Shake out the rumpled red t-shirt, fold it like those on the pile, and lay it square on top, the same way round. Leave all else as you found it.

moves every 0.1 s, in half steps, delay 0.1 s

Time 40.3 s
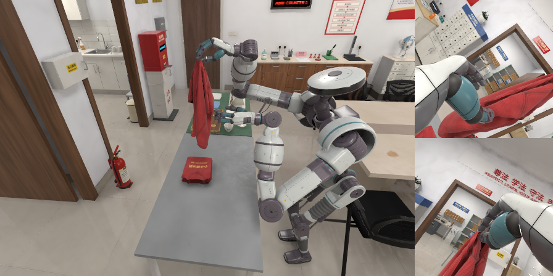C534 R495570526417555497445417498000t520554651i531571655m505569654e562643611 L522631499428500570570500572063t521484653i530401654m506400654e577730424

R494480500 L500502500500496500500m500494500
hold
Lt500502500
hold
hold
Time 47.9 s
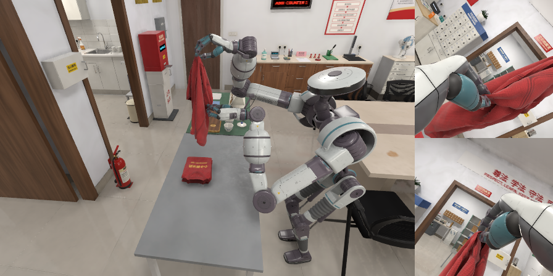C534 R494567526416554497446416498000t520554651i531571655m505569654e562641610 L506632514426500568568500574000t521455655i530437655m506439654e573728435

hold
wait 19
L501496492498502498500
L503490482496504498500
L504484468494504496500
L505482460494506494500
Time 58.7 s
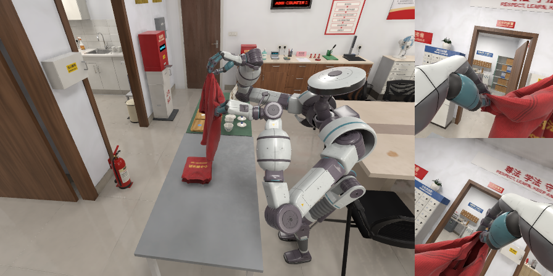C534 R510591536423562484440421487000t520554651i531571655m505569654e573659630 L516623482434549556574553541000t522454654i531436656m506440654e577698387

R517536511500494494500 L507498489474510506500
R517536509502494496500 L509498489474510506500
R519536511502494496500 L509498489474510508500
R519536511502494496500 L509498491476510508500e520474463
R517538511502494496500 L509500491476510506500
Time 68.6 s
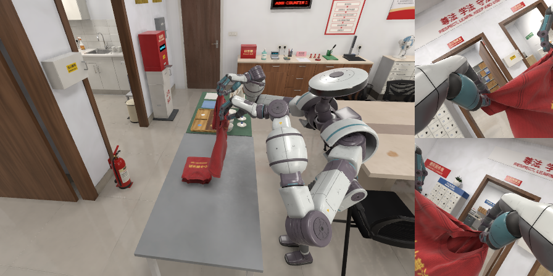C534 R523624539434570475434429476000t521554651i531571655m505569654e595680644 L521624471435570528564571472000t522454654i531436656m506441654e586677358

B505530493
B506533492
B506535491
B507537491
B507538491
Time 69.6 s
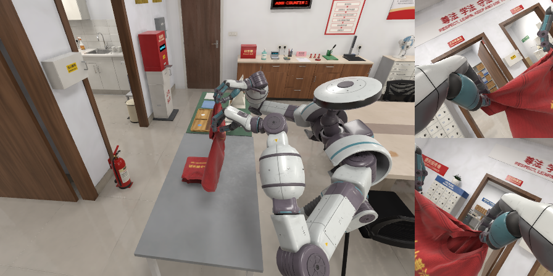C534 R518624513432570479432429480000t521554651i531571655m505569654e596680613 L512624445437570532563571468000t522454654i531436655m506441654e570677329

B506538491
B506536492
B506534492
B506532492
B505529492
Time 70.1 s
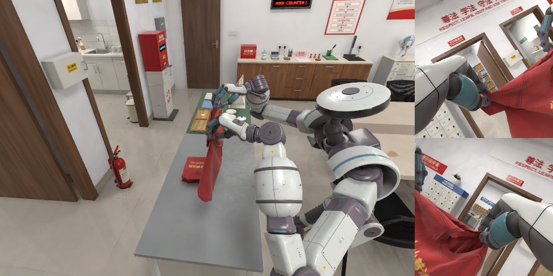C534 R514624498432570481432429482000t521554651i531571655m505569654e596680597 L506624431438570534562571466000t522454654i531436655m506441654e560677313

B504526493
B504522495
B503518496
B502515497
B502511497
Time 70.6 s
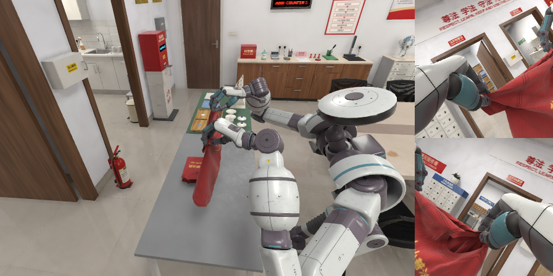C534 R512624489431571483431429483000t521554651i531571655m505569654e596680586 L502624422439570536561571464000t522454654i531436655m506441654e554677303

B501507498
hold
hold
hold
hold
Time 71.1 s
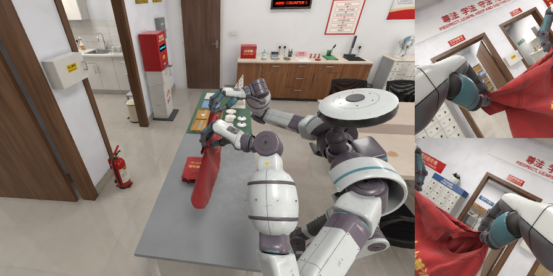C534 R511624487431571483431429484000t521554651i531571655m505569654e596680583 L501624420439570536561571464000t522454654i531436655m506441654e552677301

hold
E501511
E503536
E505569
E506596
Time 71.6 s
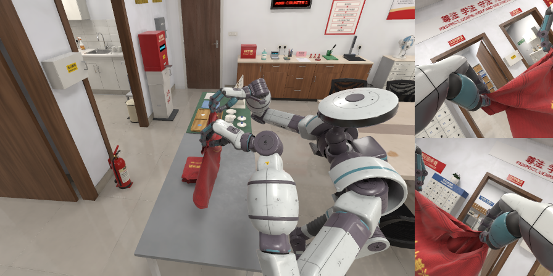C534 R511624487431571483431429484000t521554651i531571655m505569654e596680583 L501624420439570536561571464000t522454654i531436655m506441654e552677301

E506606
E506594
E504564
hold
hold
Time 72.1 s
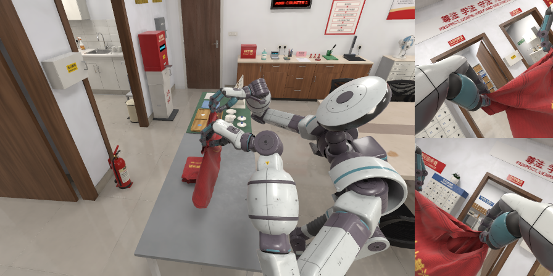C534 R511624487431571483431429484000t521554651i531571655m505569654e596680583 L501624420439570536561571464000t522454654i531436655m506441654e552677301

hold
hold
hold
hold
hold
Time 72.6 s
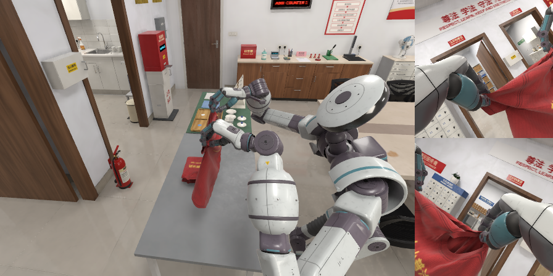C534 R511624487431571483431429484000t521554651i531571655m505569654e596680583 L501624420439570536561571464000t522454654i531436655m506441654e552677301

hold
hold
hold
hold
hold
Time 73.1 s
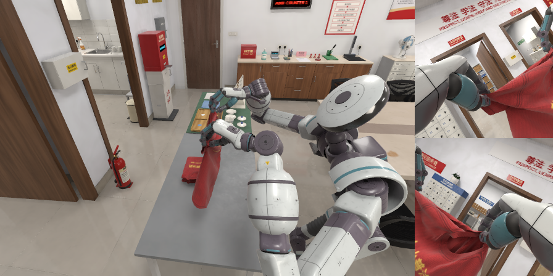C534 R511624487431571483431429484000t521554651i531571655m505569654e596680583 L501624420439570536561571464000t522454654i531436655m506441654e552677301

hold
hold
hold
hold
hold
hold
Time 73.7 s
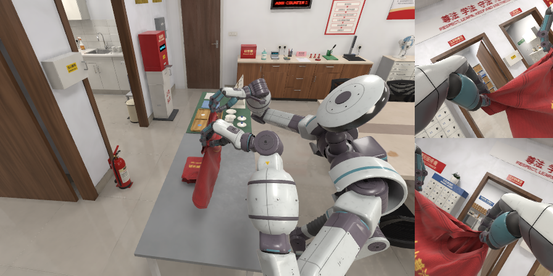C534 R511624487431571483431429484000t521554651i531571655m505569654e596680583 L501624420439570536561571464000t522454654i531436655m506441654e552677301

hold
hold
hold
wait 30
R496500501 L498500500
R479500497 L481500497
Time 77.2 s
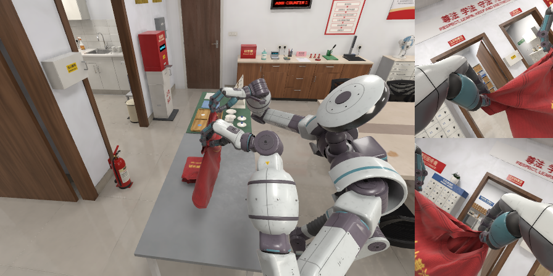C534 R511624487431571483431429484000t521554651i531571655m505569654e596680583 L501624420439570536561571464000t522454654i531436655m506441654e552677301

R459500495 L459502495500498500500
R430500493 L432502491500496502500
R410500493500500502500 L413502490503496504500
R401502492 L403504488503496504500
R403502492 L403504488
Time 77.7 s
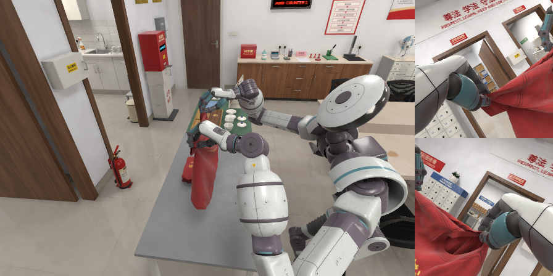C534 R496624486431571483431429484000t521554651i531571655m505569654e589681578 L486624418437570535561572466000t522454654i531436655m506441654e551679303

R406500493e453510461 L407504491501496504500e490508514
R408498493e455510461 L410506493503494504500e488506516
R408500495499500504500e459506462 L410506493503494504500
R408500497e462502464 L410506495501496504500
R406502497500500502500e462500464 L410508497501496504500
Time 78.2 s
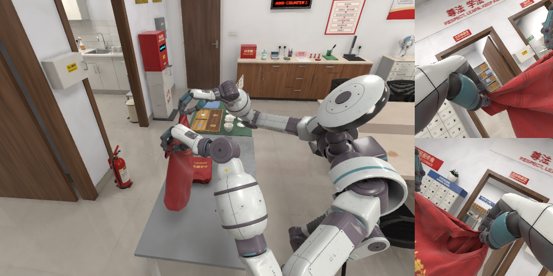C534 R471624484431570483432429484000t521554651i531571655m505569654e577682568 L462625415435568533561573469000t522454654i531436655m506441654e548681307

R406504497e461500462 L408512497503494504500
R398510499e461498458 L402518498
R392520500500500500500e460498456 L394528499500496502500
R392528500e462498456 L393536502500494502500
R398536499500500500500e470488468 L399544503500494502500
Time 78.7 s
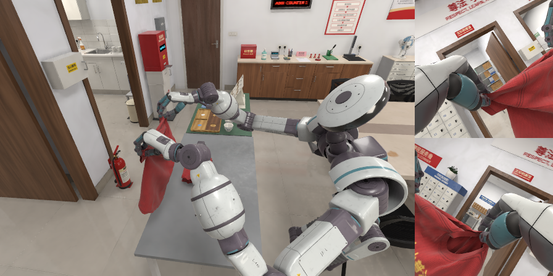C534 R445627483432571483431430483000t521554651i531571655m505569654e567680558 L436630414433568531561574471000t522454654i531436655m506441654e543683315

R419542499500500500500e484480487 L421550503500496502500
R443546499500502498500e493492493 L445552499500496502500
R479550495502500498500e502514498 L477556498500496500500
R505560493501498496500 L501562494498498498500
R525574494501498494500 L521570490497498496500
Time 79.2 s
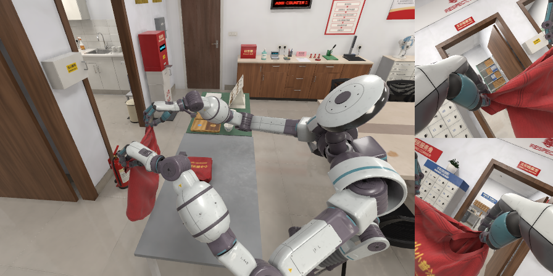C534 R430639481434573484429432482000t521554651i531571655m505569654e562678553 L421644414433568529563573474000t522454654i531436655m506441654e540688322

R539582491501498492500 L531578491497500496500
R547592490503498491500 L539584491497500496500
R551594489503496491500 L541584489497500494500
R551590489502496489500 L543580489497500492500
R551584488502496489500e536540518 L545578490497502492500e538526463
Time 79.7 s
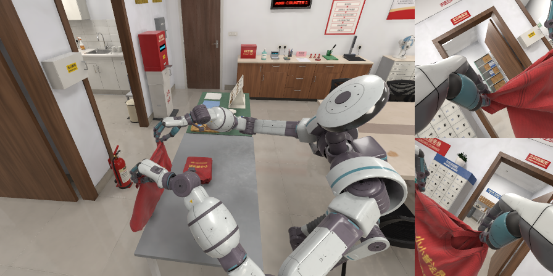C534 R441662479439577483425437479000t521554651i531571655m505569654e570690559 L430665412435571527565570472000t522454654i531436655m506441654e549699315

R550580486502496489500e533536517 L547574490497502492500e538520461
R552578485504494487500e533530517 L547572490496504490500
R553574487504494487500e534524521 L549570492496504488500
R555572489504494487500 L553568491494504491500
R559574488502496488500 L557572490494504491500
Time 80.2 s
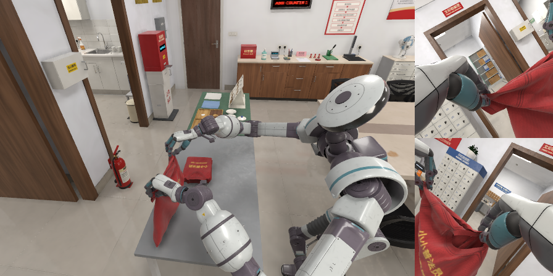C534 R455683476447583484421444474000t521554651i531571654m505569654e580699564 L443684409441576526570565469000t522454654i531436655m506441654e559705306

R561568490502496489500 L557568487494504491500
R563570488504494489500 L559566488496504488500
R561570490504494487500 L561566488496504488500
R563568489504494487500 L561566490496504490500
R561568490504496487500 L559566490494504491500
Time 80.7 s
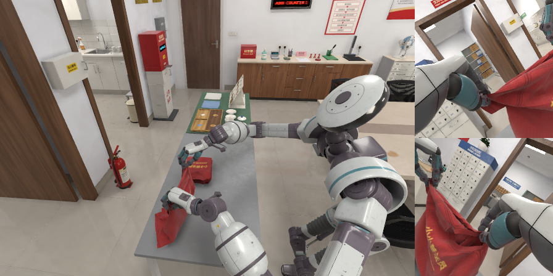C534 R471701473456588484417453469000t521554651i531571654m505569654e590704570 L458702407448582525573558464000t522454654i531436655m506441654e571709297

R563568488504496487500 L559566490494504491500e539496467
R563570489504494487500 L559564488494504491500
R563568488504494489500 L559566490494504489500
R563568488504496489500 L559566490496504488500
R562566486504496487500 L559566490494504489500
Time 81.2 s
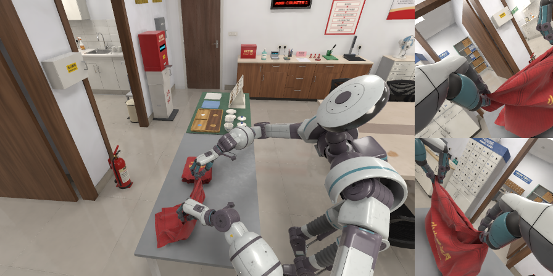C534 R488719471465593486415462464000t521554651i531571654m505569654e599708574 L474719404456587523576550459000t522454654i531436655m506441654e582709289

R562564486504496487500 L559566490494506491500
R563564488506496487500 L559566490494506491500
R565566489506496487500 L563568491494506489500
R567566487506496487500 L563566489494504489500e531488479
R567564489506496487500 L563564489494504489500
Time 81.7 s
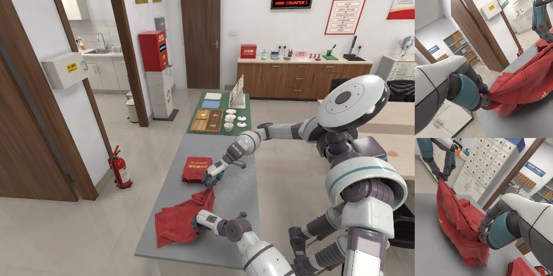C534 R506737468475596489413473460000t521554651i531571654m505569654e607712576 L491737402464591521578541454000t522454654i531436655m506441653e592709282

R567564489506496487500 L563562489494504489500
R567562489504496487500 L563560491492506489500
R571562486506496485500 L563560491492504489500
R571560486506498485500 L563560491494504491500
R570558484506498487500 L567560491494502491500
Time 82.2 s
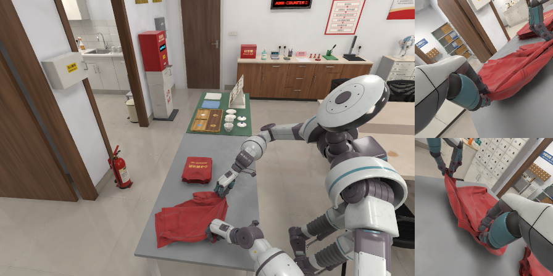C534 R524753465487599494412485456000t521554651i531571654m505569654e615716578 L508753400473595516580532449000t522454654i531436655m506441653e600707277

R571556486508500487500 L565554489494500491500
R559544488506500487500 L555542491495500493500
R543532491504500489500 L539532493497500494500e513492492
R522516496 L520518497
L506506499
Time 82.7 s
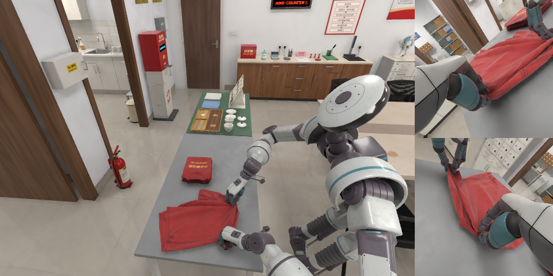C534 R539765463496600498411496455000t521554651i531571654m506568654e619720577 L522765398479597513581525448000t522454654i531436655m506441653e608706274

hold
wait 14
Rt505526488i498479491 Lt503463484i497525489m500507496
Rt503513494i498488495m501498498 Lt502476490i498513494m500499498
Rt501494500i498501499m500507500 Lt500498497i499495499m500486501
Rt501483502i499509500m500512501 Lt499510499i499485500m500479502
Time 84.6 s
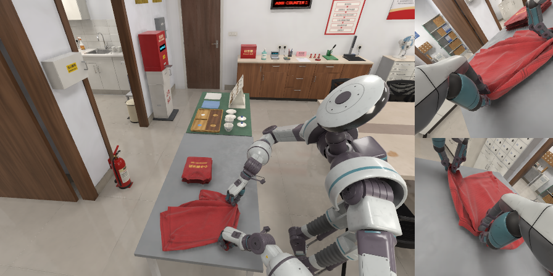C534 R540765463497600499411496455000t521553651i531571654m506569654e620721577 L522765398479597513581525448000t522454654i531436656m506440653e608706274

Rt501481502i500510500m500511501 Lt500513499i500482500m500483501
Rt500485502i500509501 Lt500514501i500485499m500489501
Rt500494500i500503500m500502500 Lt500505500i500495499m500497500
Rt500500501 Li500501499
Rt500499500i500501500m500502500 Lt500501500i500501500m500498500
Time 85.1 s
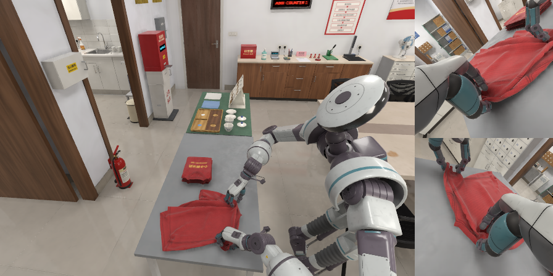C534 R540765463497600499411496455026t521534653i530581654m506581654e620721577 L522765398479597513581525448028t521466653i530417654m506419655e608706274

Rt500495500i500505500m500505500 Lt500504500i500496500m500495500
Rt500494500i500507500m500507500 Lt500506500i500494500m500493500
Rt500495500m500505500
hold
hold
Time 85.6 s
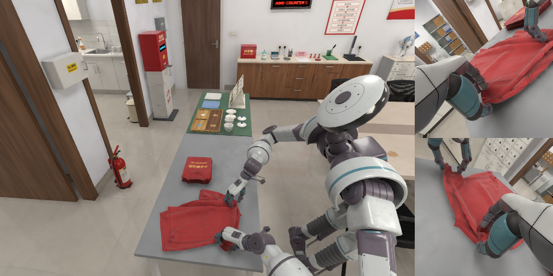C534 R540765463497600499411496455038t521529653i530588654m506588654e620721577 L522765398479597513581525448038t521471653i530413654m506412655e608706274

R500496500t500498500i500501500m500502500 L500496502t500502500i500498500m500498500
R500484500t500496500i500503500m500504500 L500482502t500504500i500496500m500496500
R500468500t500497500i500502500m500502500 L500466500t500503500i500498500m500498500
R500450500t500495500i500505500m500504500 L498450498498502498500t500505500i500496500m500496500
R498440502t500498500i500502500m500501500 L500446500498504498500t500502500i500498500m500498499
R497438507500498502500t500496500i500504500m500504500 L501450506497508496500t500504500i500496500m500497499
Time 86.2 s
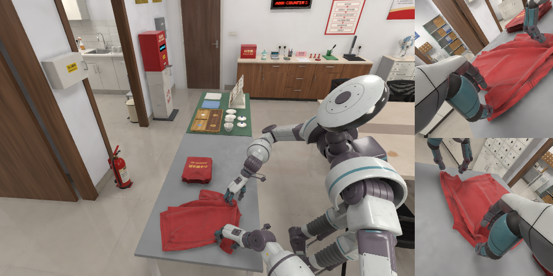C534 R540759463497600498411496455045t521525653i530591654m506591654e618719578 L522759398479597513581524447045t521475653i530409654m506409655e606703273

R494442515498496502500t500498500i500501500m500502500 L506460511495514493500t500502500i500498500m500498500
R490446526498496502500t500497500i500502500m500502500 L511464516492516491500t500502500i500498500
R484448535498496502500i500502500m500501500 L518468521492516491500t500502500m500498500
R481454546m500501500 L523474529494516491500i500499500m500499500
R477454557498498502500t501499500m500502500 L528478534494516491500i500499500m500498500
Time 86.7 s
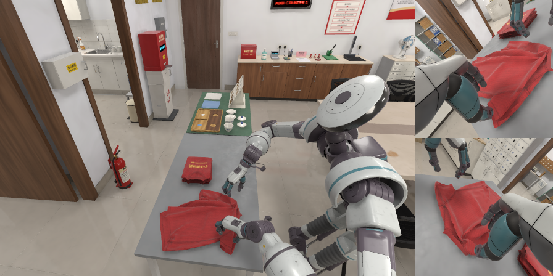C534 R538744468494600498412494453053t521521653i530594654m506594654e617710582 L524748401486598510576517437052t521478653i530406654m506406654e600698274

R474460565496496503500 L533482539492516491500
R474466565m500501500 L535486539493516493500m500499500
R479476556498498502500t500499500 L528490536495512495500
R483484541 L520496525497508494500
R491492522 L510500512
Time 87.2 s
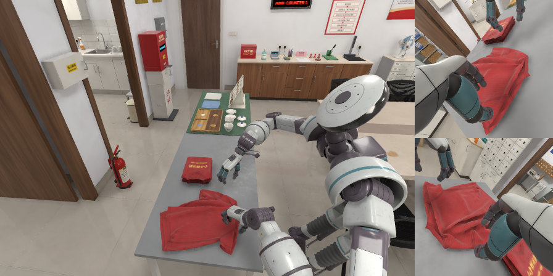C534 R531734483493600496413491451055t522521653i530595654m506596655e624698591 L532744410493600506568509427055t521479653i530405654m506404654e592703279

hold
L500500500
hold
R498504500500498500500 L503502504500498500500
R490516504 L508506509500492500500
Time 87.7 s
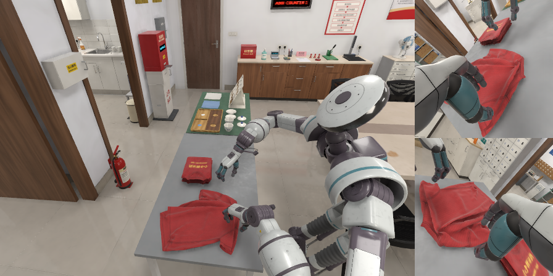C534 R530733485492600496413491451055t521520653i530595654m506596655e626696592 L534744412495600506566508426055t521479653i530405654m506404654e591704280

R483528507500496500500 L515512516500484500500
R477544508500492498500t500501500m500499500 L520522525500476500500m500501500e493546530
R475554508500490498500m500499500 L525528528498470500500t500499500i500501500m500502500
R477560508500490498500t500505500i500498500m500498500 L523534527498466500500t501496500i500502500m500501500
R479560506500492500500t500502500i500499500 L520538523500466500500t500500501i500499500
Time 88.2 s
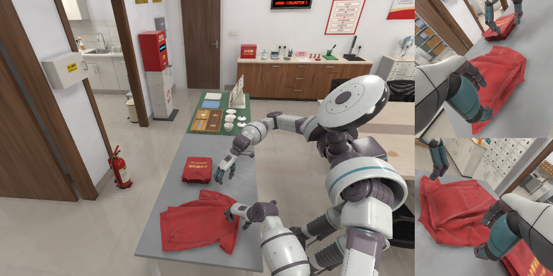C534 R526742487494600495416492446055t522520653i530595654m506596655e625699590 L538748416495600505578507437054t521479653i530405654m506405654e590713286

R487562504502492500500t500504500i500498500m500498500 L515540516500466500500t500498500i500501500m500501500
R492564503502492500500t500499500m500499500 L512544508498470500500t500501500
R494564503500494500500 L505550503498480500500
R498562500 L503552504
R500552500 L500546502
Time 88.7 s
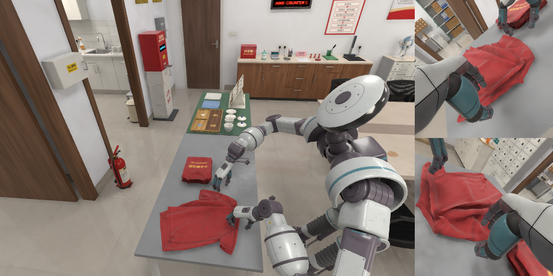C534 R522758488495600496420493440050t522523653i530593654m506594654e625704588 L541758420494600504591507460051t521478653i530406654m506406654e593729296

R502536500 L500534500
R500518500 L500518500
hold
R500500500 L500500500
hold
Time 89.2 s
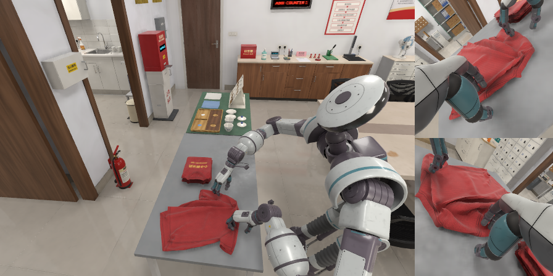C534 R522766488495600495420493440051t521522653i530593654m506594654e626707587 L541766420494600503592507461052t521478653i530406654m506406654e596731296

hold
R500502500 L500502500
R500504500 L500504500
R500506500 L500506500
R500506500 L500506500
R500506500 L500506500
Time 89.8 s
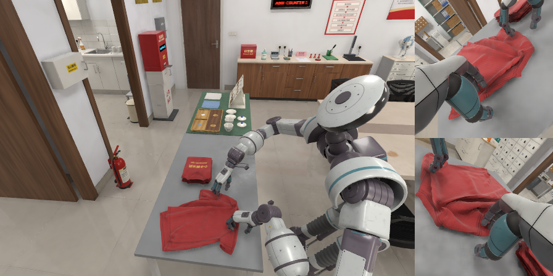C534 R522767488495600495420493440051t521522653i530593654m506594654e626707587 L541767420494600503592507461052t521478653i530406654m506406654e596731296

R500506498 L500506500
R500506498 L500506500
R500506500 L500506500
L500504500
R500506500 L500504500
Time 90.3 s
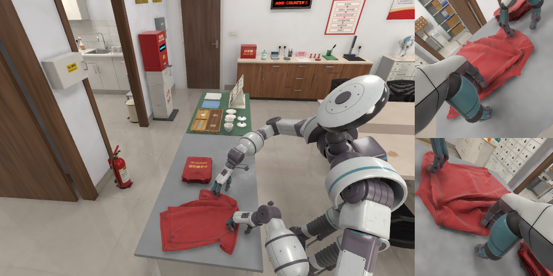C534 R522769488495600495420493440051t521522653i530593654m506594654e626708587 L541768420494600503592507461052t521478653i530406654m506406654e597732296

R500506500 L500506500
R500506500 L498506500
R498508500 L498506500
R498506500
Lt500499500
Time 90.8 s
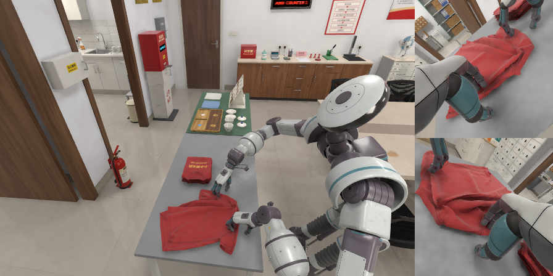C534 R522769488495600496420493440051t521522653i530593654m506594654e626708586 L541769420494600503592507461052t521478653i530406654m506406654e597732296

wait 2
Rt500502500i500498500m500498500 Lt500498500i500502500m500502500
Rt500505500 Lt500495500m500501500
Rt501514498i500492499m500495499 Lt501484498i500509499m500505499
Rt502525495i500486497m500492498 Lt502472494i499516497m500508498
R498506500t500499500i500501500m500501500 Lt502472493i499518496m500510498
Rt499490502m500503501 L500504500t499511502i500493501m500498501
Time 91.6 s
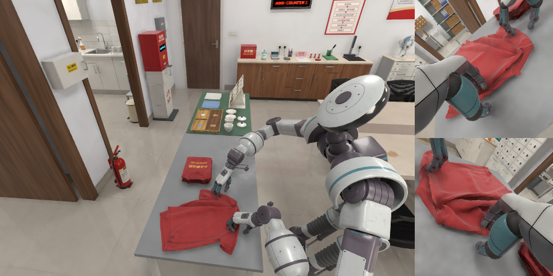C534 R522770488495600496420494440033t522534652i530585653m506588654e626708586 L541769420494600503592506461031t522465651i530415653m506411653e597732296

R500502500 Li501485503m500493503
R502506502t499488502i500503501 Li501482504m500491503
Rt499490501 Lt500512502i501489502m500494502
Rt500489501 Lt500510501
Lt500510501i500497500m500498500
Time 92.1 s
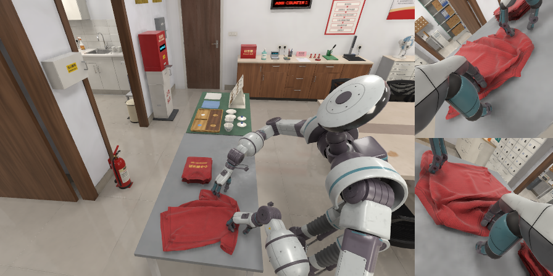C534 R522769487495600496420493440042t521529653i530592655m506591654e626708586 L541769420494600503592507461044t521470652i530405656m506407655e597732296

Rt499489501 Lt500510501i500500499
Rt500497501i500497500m500498500 Lt500503501i499504499m500503499
Rt500503500 Lt500500501i500506499m500505499
Rt501513498i500492498m500496499
R500508502t502522495i500487497m500493498 Li500505500m500503500
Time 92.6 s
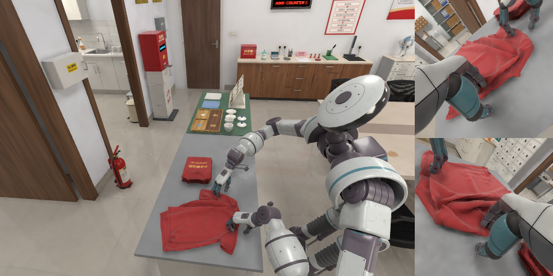C534 R522769487495600496420493440043t522527653i530589655m506590654e626708586 L541769420494600503592507461045t521473653i530406655m506408655e597732296

R498506500t500499500i500502500m500501500 L498506500t500497500
Rt499490502i500506502m500502501 Lt501489498i500507499m500504499
R500502500t498488503i500506502m500501501 Lt502481496i500511498m500507498
Rt499492502 L500504500t503473492i500516496m500510497
R500508502t499497501i500497500m500498500 Lt502482495
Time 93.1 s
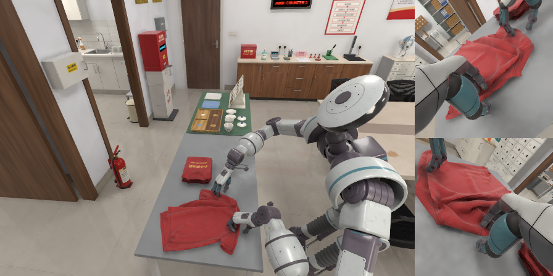C534 R522769487495600495420493440035t522533652i530588655m506588654e626708586 L541769420494600503592506461029t522464652i530415654m506414654e597732296

R500508502t500497501i500499500 L500502502t501488497i499509498m500506499
Rt500506499i500494498m500498499 Lt499501502i500501501m500502501
Rt501517496i500487497m500494498 L498504500t498508504i500497502m500500502
Rt502526492i500482495m500491497 L498506500t498509504i500496502m500500502
R500504500t502522493 Lt499508503
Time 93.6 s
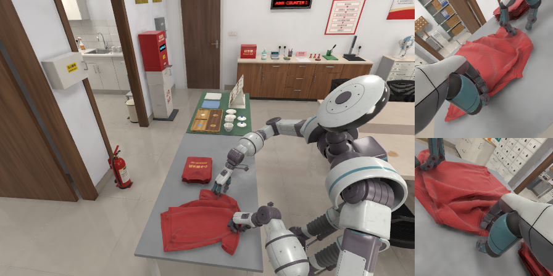C534 R522770488495600496420493440025t522537652i530581653m506584653e626708586 L541770420494600503592507461004t523449649i530426652m506422653e598732296

R500502500t499485504i500509503m500502502 L500506500t499505502
Rt498477506i500514504m500505503 Lt500505501m500500501
R498506500t499482505i500511503m500503502 Li500497501
R500510500t499490503i500502501 Lt500506501i500497501m500499501
Rt499492502i500498500 Lt499508502i500496502m500497501
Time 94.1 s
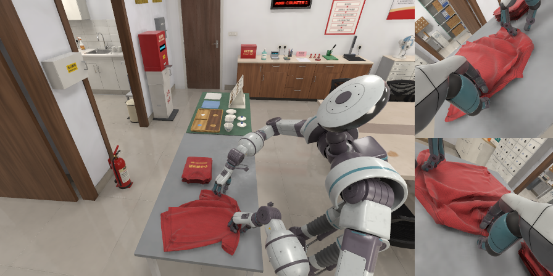C534 R522770487494600495420493440023t522539651i530584655m506583654e626709586 L541769420493600503592508461012t522456651i529424653m506423653e598732296

R500510502t499492503 Lt499509502i500495501m500496501
R500508502t499491503i500499500 Lt499509502m500496501
Rt499490503i500499500 Lt499510502i501495501m500496501
Rt499496501i500497500m500498500 L500506500t500505502i500497501m500498501
Rt500499500i500498499m500500501 Lt500499500i500501500m500501500
